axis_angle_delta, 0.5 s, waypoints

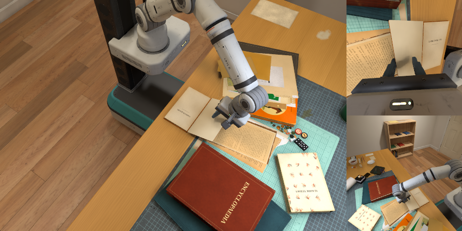R 560 -241 55, -35 0 -94, -94 1 35, 44. Camera 679 -743 937, -28 41 -87, 83 56 0

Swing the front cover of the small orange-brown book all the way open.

position: 0.9 -0.1 -2.5; rotation: -0.01 -0.98 0.18 0.3; gripper: 4.4
